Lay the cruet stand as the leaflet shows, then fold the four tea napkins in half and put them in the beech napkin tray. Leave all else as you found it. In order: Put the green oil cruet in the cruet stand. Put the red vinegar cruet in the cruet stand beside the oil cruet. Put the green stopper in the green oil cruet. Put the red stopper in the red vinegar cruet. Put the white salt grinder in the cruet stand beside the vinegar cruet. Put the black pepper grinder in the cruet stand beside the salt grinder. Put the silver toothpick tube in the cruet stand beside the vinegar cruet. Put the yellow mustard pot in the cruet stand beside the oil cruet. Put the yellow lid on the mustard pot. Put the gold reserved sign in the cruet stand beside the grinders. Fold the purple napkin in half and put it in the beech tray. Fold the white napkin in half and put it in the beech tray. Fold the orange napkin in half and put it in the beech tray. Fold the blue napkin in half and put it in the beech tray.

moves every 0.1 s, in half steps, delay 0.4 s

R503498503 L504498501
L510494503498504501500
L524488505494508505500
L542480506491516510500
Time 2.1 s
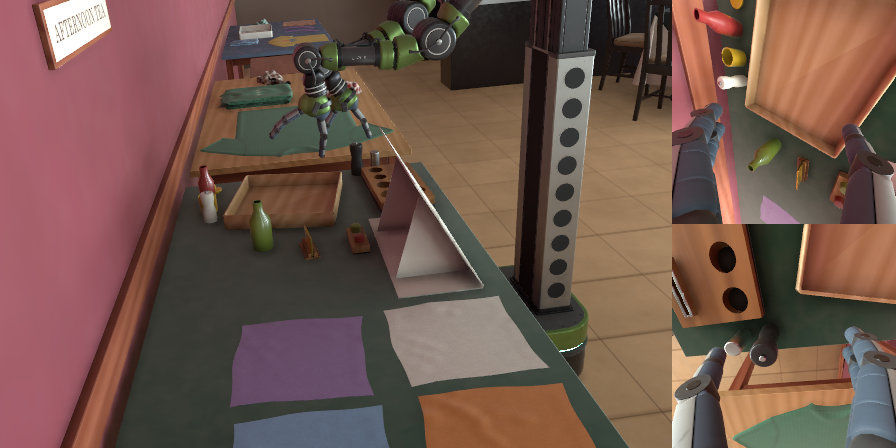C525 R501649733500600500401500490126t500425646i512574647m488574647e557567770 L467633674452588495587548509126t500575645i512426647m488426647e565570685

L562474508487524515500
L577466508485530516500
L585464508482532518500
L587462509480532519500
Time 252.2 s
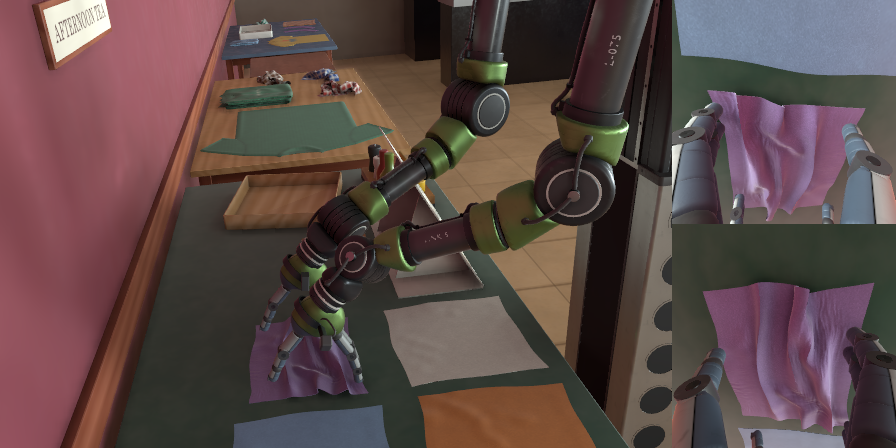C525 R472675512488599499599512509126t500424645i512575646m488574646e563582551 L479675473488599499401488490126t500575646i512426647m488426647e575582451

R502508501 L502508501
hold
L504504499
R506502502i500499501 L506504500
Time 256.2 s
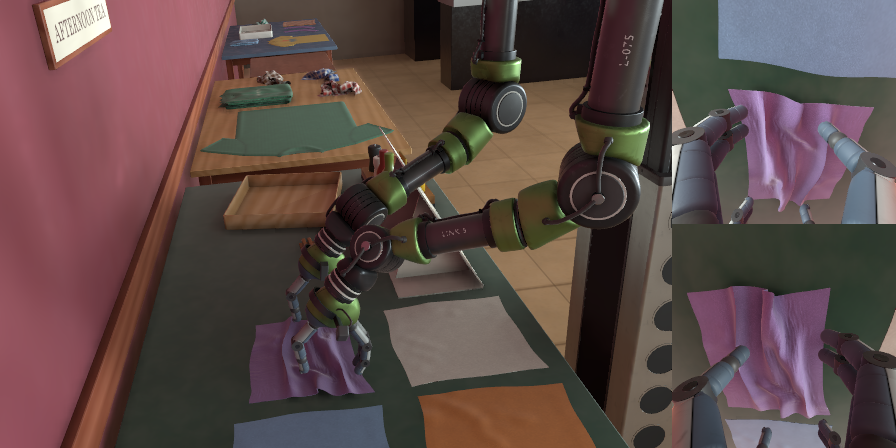C525 R482671514491600499599509510070t500456646i512544647m488542647e573583556 L486671474491600500401491490070t500544646i512456647m488456647e583583448

R512500508501500496500t500508499i500496499m500493499 L512498501t500488498i500509499m500510499
R510500507499500496500t500502500i500498500m500499500 L512498503502500494500t500502501i500501500m500502500
R510500507500500494500t500507499i500493499m500494499 L513498504i500501500
R512498508t500499500i500499500m500502500 L513498504499500496500
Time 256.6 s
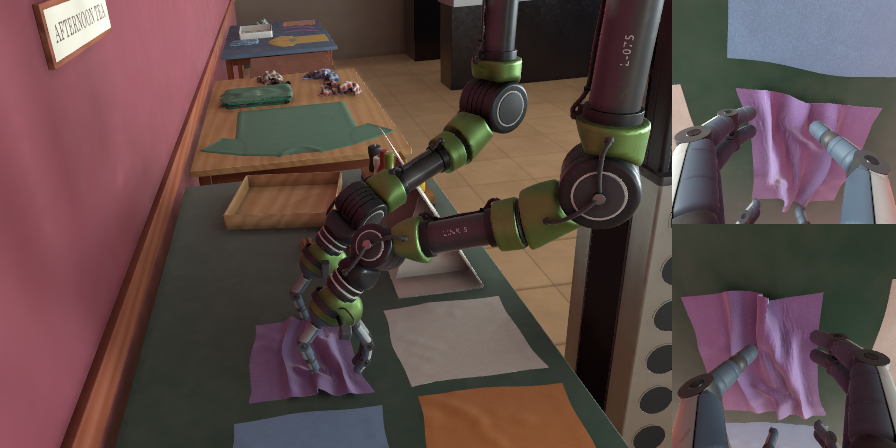C525 R483671515493600500599507510057t500462646i512536647m488536647e574583556 L488671475493600499401493490054t500535645i512464646m488463647e584583448

R512498508502500494500i500501500 L513500504499500496500t500502500
R512498508501500496500 L512500503
R512500508501500496500 L512500503501500496500
R510500507499500496500t500499500 L512498503501500496500
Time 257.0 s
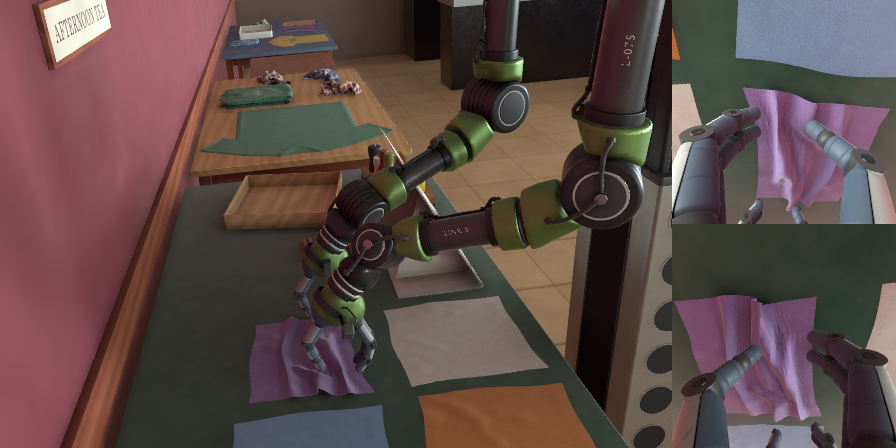C525 R484671516496600500599504510047t500468645i512532647m488531646e574583557 L490671475496600500401496490050t500534646i512466646m488467646e584583448

R510500507499500496500 L514498502502500494500
R510498507500500494500 L514498502
R512498508 L514500502502500494500
R510504507501500496500 L512506503
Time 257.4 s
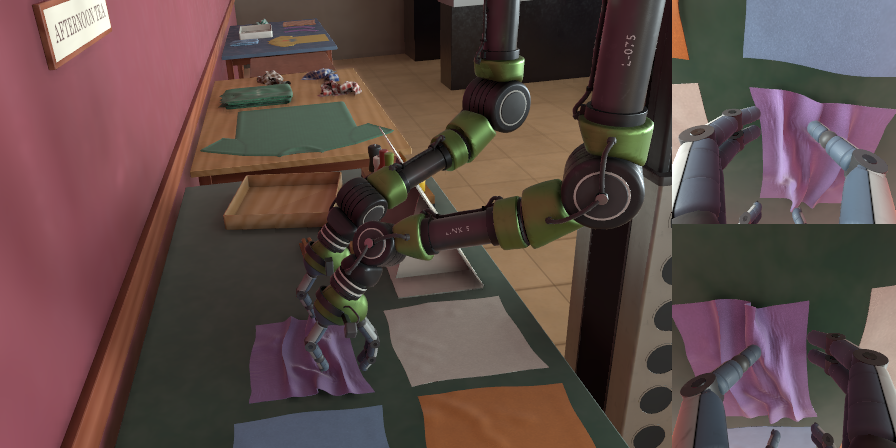C525 R486671518499600500599501510051t500465645i512534647m488534646e575583557 L492671476498600500401498490051t500535645i512466646m488467646e585583448

R507514504 L508516502
R504524501 L504524501
R502530501 L502530501
R502530501 L502530501
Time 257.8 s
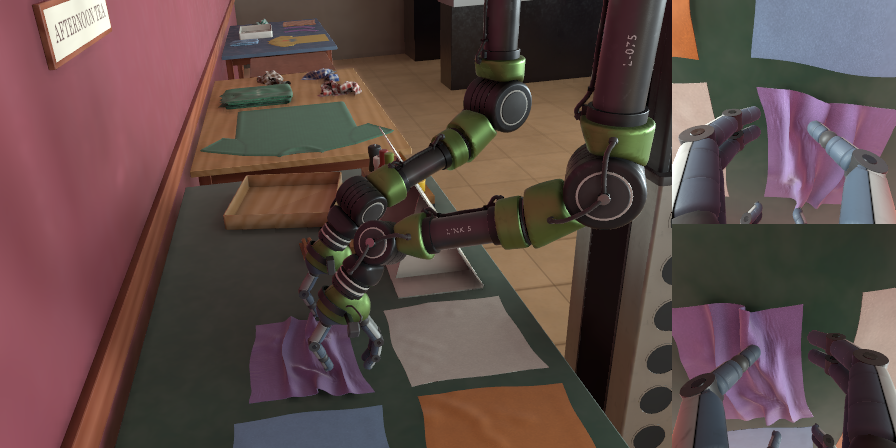C525 R488671519502600500599498510052t500465645i512534647m488534646e576583557 L494671476501600501401501490051t500535645i512466646m488467646e585583447

R502526501 L502526501
R502520501 L502520499
R502516501 L502514501
L502510499
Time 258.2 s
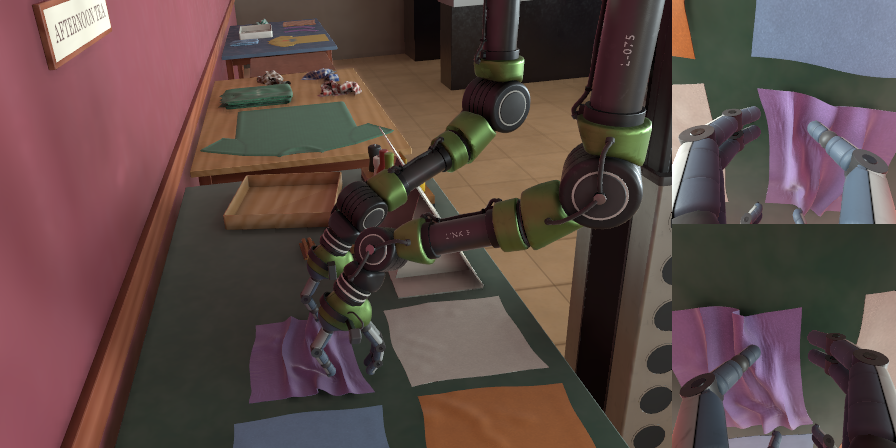C525 R488675519502600500599498510052t500465645i512534647m488534646e575583557 L494676476501600501401502490051t500535645i512466646m488467646e583583448

hold
hold
hold
hold
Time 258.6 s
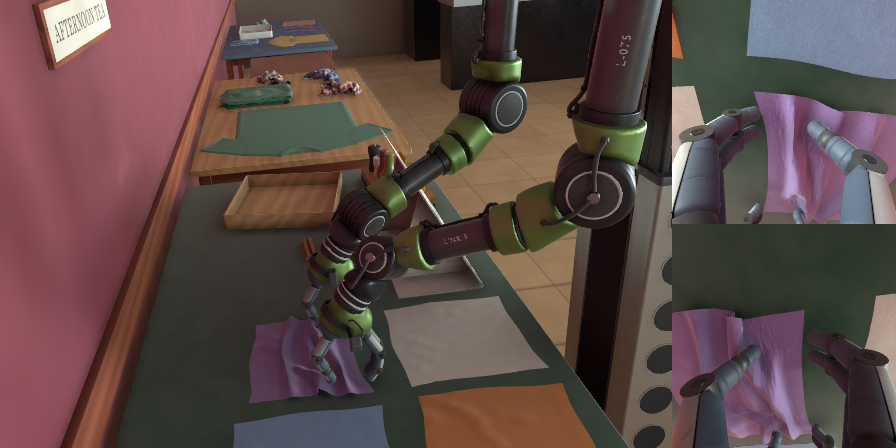C525 R488678519502600500599498510052t500465645i512534647m488534646e573583556 L494678476501600501401502490051t500535645i512466646m488467646e582583449

R502504499 L500502500498500499500
R504508499 L499506502
R504512499 L499508502
R502510501 L501508502498500499500
R502506501
L502502501
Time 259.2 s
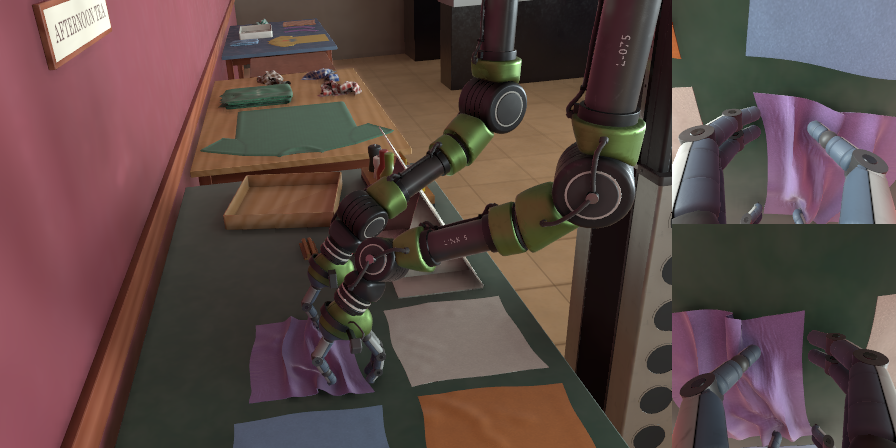C525 R488678519502600500599498510052t500465645i512534647m488534646e573583556 L494679476501600501401502490051t500535645i512466646m488467646e582583449

hold
hold
Rt500505500i500495500m500495500 Lt500495500i500505500m500505500
hold
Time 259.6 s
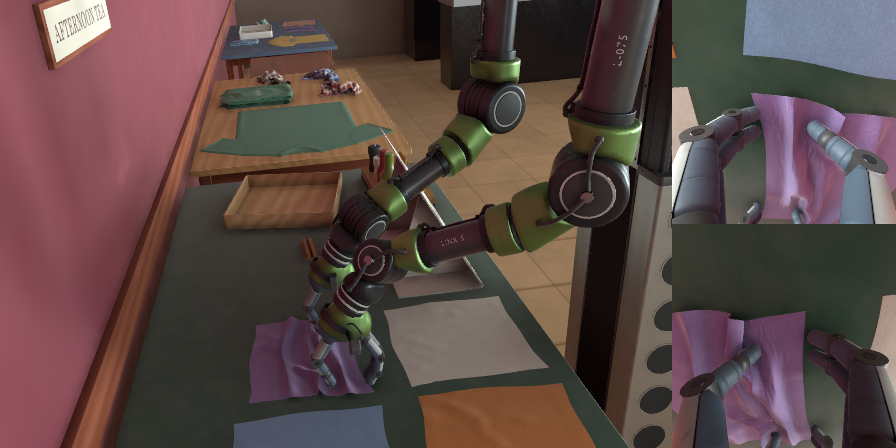C525 R488680519502600500599498510051t500465645i512534647m488534646e572583556 L494680476502600500401502490051t500535645i512466646m488467646e580583449

Ri500495500 Lm500505500
Rt500505500i500495500m500495500 Lt500495500i500505500m500505500
Ri500495500m500495500 Lt500495500i500505500m500505500
Rt500505500i500495500 Lt500495500m500505500
Rt500505500i500495500m500496500 Lt500495500i500505500m500505500
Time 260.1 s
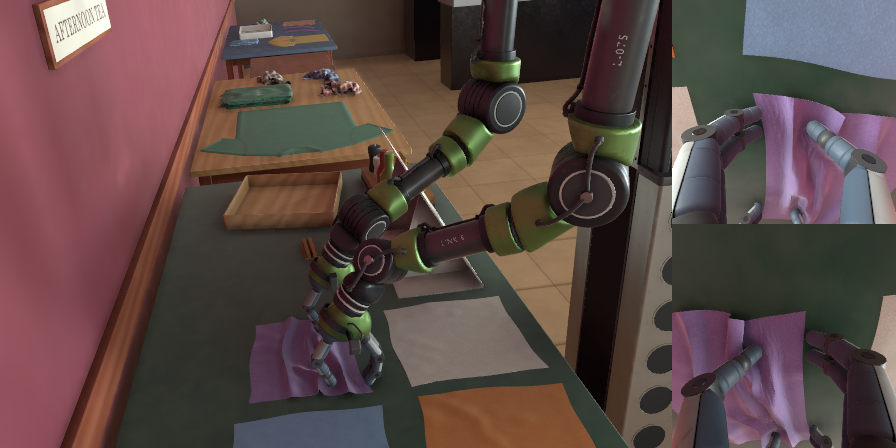C525 R488680519502600500599498510047t500467645i512531647m488531646e573583556 L494680476502600500401502490047t500533645i512469646m488470647e580583449

Rt500505500i500495500m500496500 Lt500495500i500505500m500505500
Rt500505500i500495500m500496500 Lt500495500m500505500
Rt500505500i500495500m500496500 Lt500495500i500504500m500505500
Rt500505500i500495500m500496500 Lt500495500i500504500m500505500
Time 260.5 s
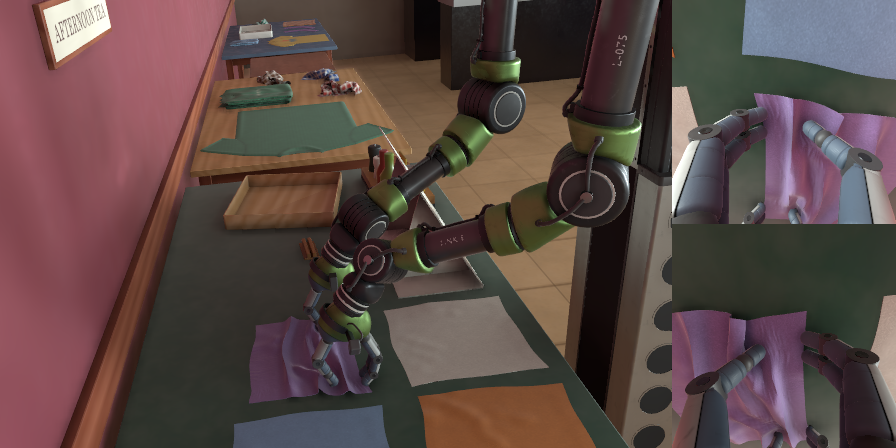C525 R488680519502600500599498510038t500471645i512526647m488526646e573583556 L494680476502600500401501490037t500529645i512474646m488475646e580583449

Rt500505500i500495500m500496500 Lt500495500i500504500m500505500
Rt500505500i500495500m500496500 Lt500495500i500504500m500505500
Rt500506500i500495500m500495500 Lt500495500i500504500m500505500
Rt500506500i500494500 Lt500494500i500504500m500505500
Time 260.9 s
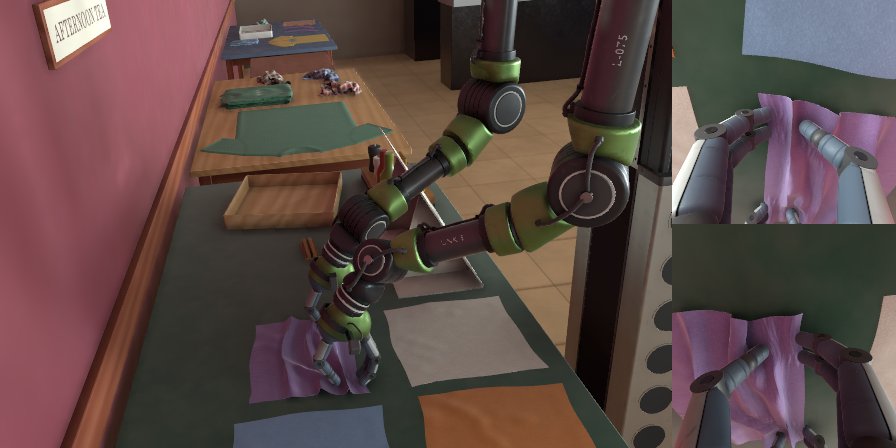C525 R488680519502600500599498510029t500475646i512520647m488522646e573583556 L493680476501600500401501490028t500525646i512479646m488481647e580583449

Rt500506500i500494500m500495500 Lt500494500i500505500m500505500
Rt500507500i500494500m500495500 Lt500494500m500505500
Rt500507499i500494499m500495500 Lt500494500i500505500m500505500
Rt500507499i500494499m500494499 Lt500494499i500505500m500505500
